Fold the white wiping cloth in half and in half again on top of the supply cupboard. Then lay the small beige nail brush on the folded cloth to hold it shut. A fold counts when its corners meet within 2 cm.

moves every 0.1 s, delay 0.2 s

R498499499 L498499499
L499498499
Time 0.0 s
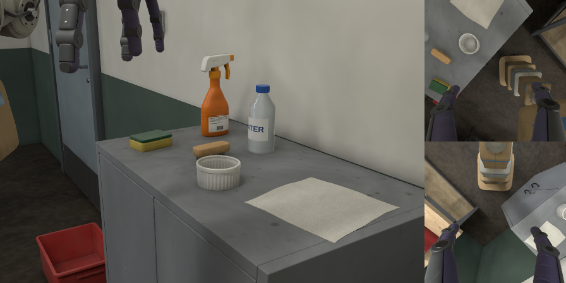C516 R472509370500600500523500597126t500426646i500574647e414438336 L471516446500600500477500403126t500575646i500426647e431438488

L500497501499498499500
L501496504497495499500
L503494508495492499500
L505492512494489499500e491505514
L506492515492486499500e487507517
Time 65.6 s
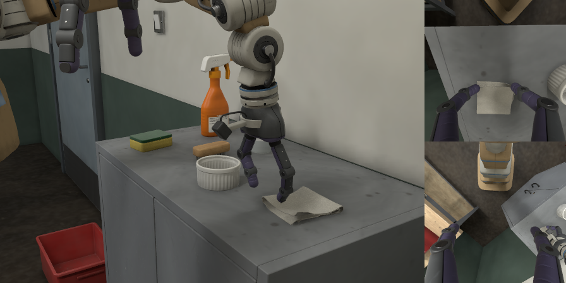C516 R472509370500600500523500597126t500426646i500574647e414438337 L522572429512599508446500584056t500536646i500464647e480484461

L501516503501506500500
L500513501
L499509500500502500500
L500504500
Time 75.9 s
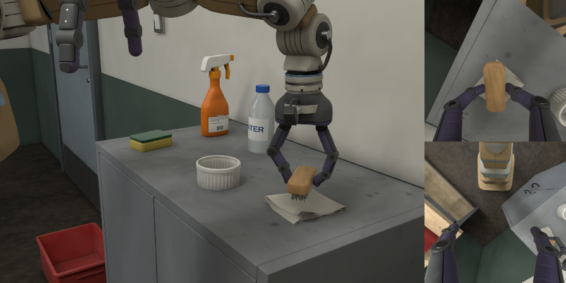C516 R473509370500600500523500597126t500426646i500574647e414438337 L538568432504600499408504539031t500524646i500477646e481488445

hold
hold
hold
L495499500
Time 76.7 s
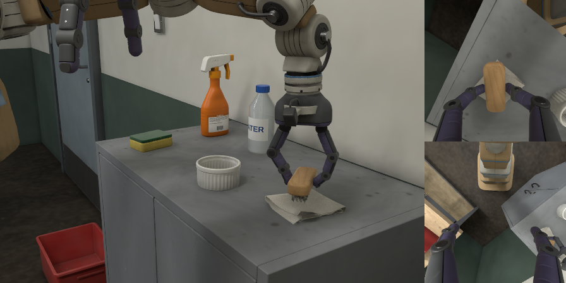C516 R472509370500600500523500597126t500426646i500574647e414438337 L538569432505600499408505539031t500524646i500477646e481488447

L497505499
L497512499
L497514499
L496512499
L496510499
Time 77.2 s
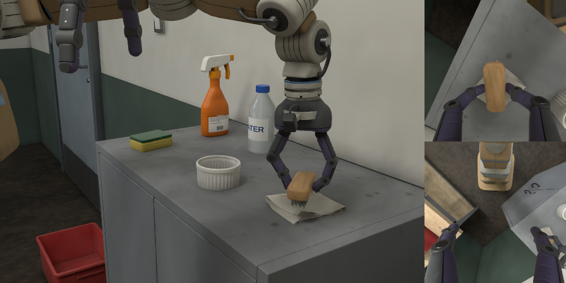C516 R472509370500600500523500597126t500426646i500574647e414438337 L538573432505600499408505539031t500524646i500477646e482491446

L497508499
hold
L497499500
hold
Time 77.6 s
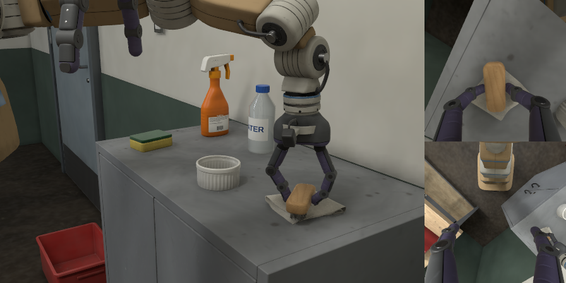C516 R472509370500600500523500597126t500426646i500574647e414438337 L538577432505600499408505539031t500524646i500477646e482493446

hold
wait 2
Lt500494498i500508498
Lt500499500i500501500
Lt500502500i500498500
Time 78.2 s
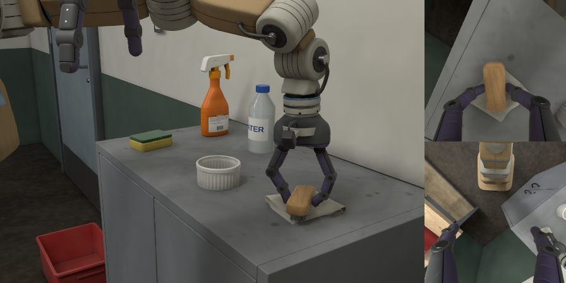C516 R473509370500600500523500597126t500426646i500574647e414438337 L538577432505600499408505539031t500524646i500477646e482493447

Lt500504500i500496500
Lt500511500i500490500
Lt500511500i500490500
Lt500507500
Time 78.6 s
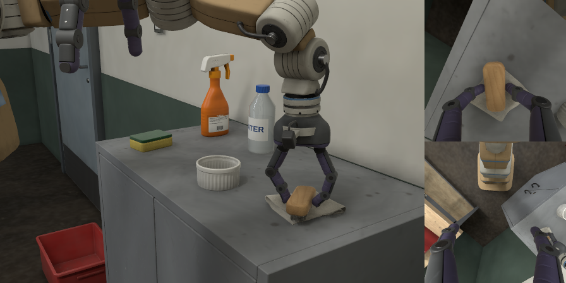C516 R472509370500600500523500597126t500426646i500574647e414438337 L538577432505600499408505539038t500528646i500473646e482493447

hold
hold
hold
hold
hold
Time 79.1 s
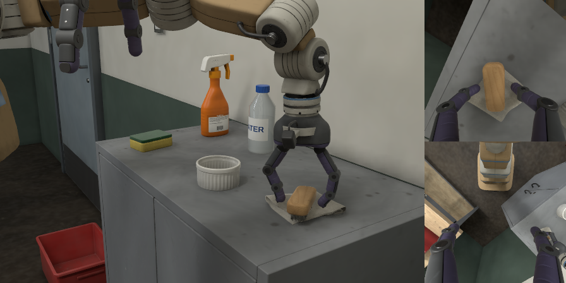C516 R472509370500600500523500597126t500426646i500574647e414438337 L538577432505600499408505539056t500537646i500464646e482493447

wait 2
L497492500
L497481500
L493470500
L487462501
L483459502
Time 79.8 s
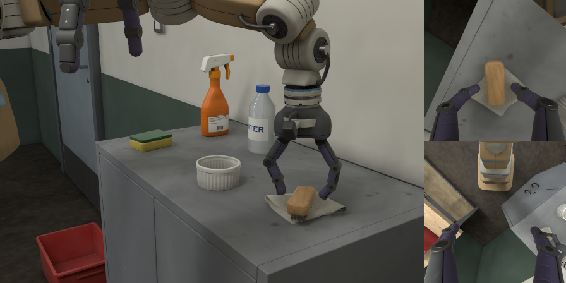C516 R473509370500600500523500597126t500426646i500574647e414438337 L537568432505600499408505539056t500537646i500464646e481488448

L480462503e493471519
L479467503e492473517
L482473503e492479511
L487481501e493485506
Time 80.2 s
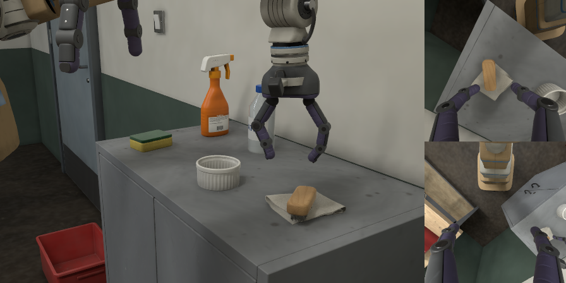C516 R472509370500600500523500597126t500426646i500574647e414438336 L530555433506600499408506539056t500537646i500464646e478475458

L493490500
hold
L498499499
hold
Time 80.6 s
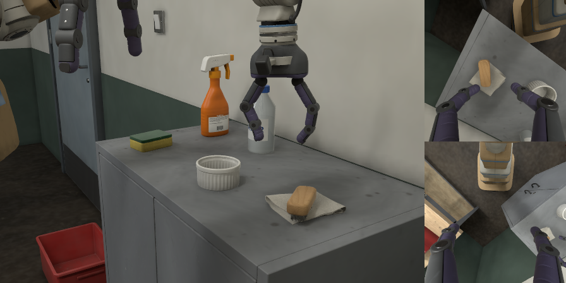C516 R472509370500600500523500597126t500426646i500574647e414438337 L528550433505600499408505539056t500537646i500464646e477471460

hold
hold
hold
hold
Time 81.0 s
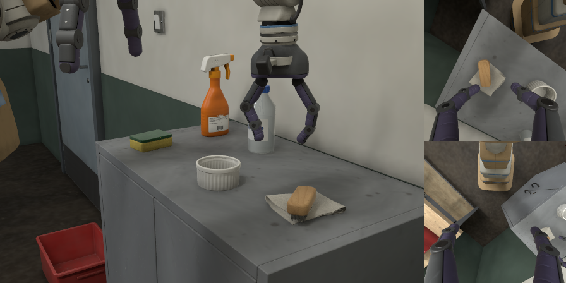C516 R472509370500600500523500597126t500426646i500574647e414438337 L527550433505600499408505539056t500537646i500464646e477471460

hold
hold
hold
hold
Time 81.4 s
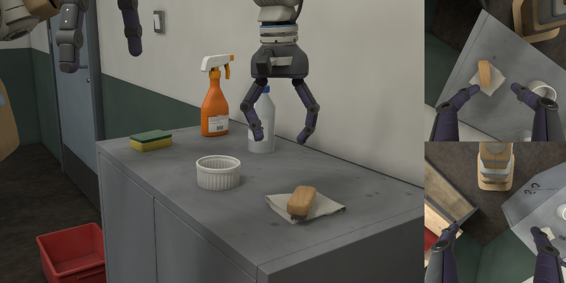C516 R473509370500600500523500597126t500426646i500574647e414438337 L527550433505600499408505539056t500537646i500464646e477471460

done
